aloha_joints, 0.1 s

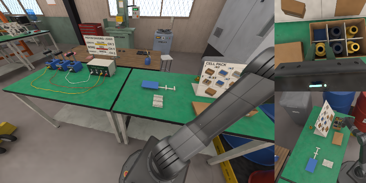R joints 26 45 63 29 55 -66, 665 -259 89, 46 23 -86, 44 -90 0, 26. Torso joints 405. Base. Camera -101 48 602, 58 44 -68, 60 -80 0
[0.454, 0.788, 1.104, 0.514, 0.964, -1.153, 0.23, 0.405, 0.000, 0.000, 0.000]

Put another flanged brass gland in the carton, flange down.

[0.454, 0.800, 1.117, 0.522, 0.943, -1.168, 0.00, 0.405, 0.000, 0.000, 0.000]
